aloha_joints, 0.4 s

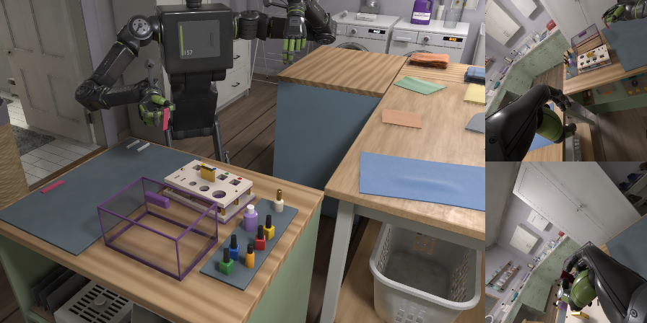R joints 33 44 -42 116 -21 -57 160, 602 -205 253, 84 54 -2, 54 -84 -3, 5, tips 18 32 106, 18 61 108, 6 44 65, -10 42 57, -21 41 52. L joints 77 68 -41 124 88 -91 29, 402 250 323, 0 0 -100, -91 42 -1, 32, tips 15 -23 124, 24 -70 125, 7 -70 125, -10 -41 66, -21 -39 60. Torso joints 471. Base. Camera 1659 -317 698, -82 26 -50, 30 95 1
[1.352, 1.186, -0.721, 2.172, 1.543, -1.582, 0.503, 0.33, 0.015, -0.023, 0.124, 0.024, -0.070, 0.125, 0.007, -0.070, 0.125, -0.010, -0.041, 0.066, -0.021, -0.039, 0.060, 0.579, 0.767, -0.738, 2.019, -0.361, -0.988, 2.798, 0.05, 0.018, 0.032, 0.106, 0.018, 0.061, 0.108, 0.006, 0.044, 0.065, -0.010, 0.042, 0.057, -0.021, 0.041, 0.052, 0.471, 0.000, 0.000, 0.000]

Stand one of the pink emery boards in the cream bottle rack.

[1.351, 1.188, -0.720, 2.174, 1.543, -1.582, 0.504, 0.34, 0.015, -0.023, 0.124, 0.024, -0.070, 0.125, 0.007, -0.070, 0.125, -0.010, -0.041, 0.066, -0.021, -0.039, 0.060, 0.516, 0.648, -0.635, 1.923, -0.347, -0.911, 2.728, 0.00, 0.018, 0.035, 0.105, 0.019, 0.058, 0.106, 0.006, 0.045, 0.065, -0.010, 0.042, 0.057, -0.021, 0.041, 0.052, 0.471, 0.000, 0.000, 0.000]
